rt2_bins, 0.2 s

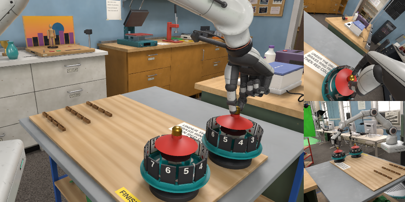R 809 79 196, -3 -3 -100, 91 42 -4, 11, tips 21 43 176, 22 88 179, 9 63 102, -14 59 91, -31 57 82. Base. Camera 335 -515 465, 29 89 -34, 95 -31 2

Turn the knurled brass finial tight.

0 128 128 128 128 128 128 226 124 128 128 131 129 128 128 128 128 128 128 128 128 128 128 128 128 128
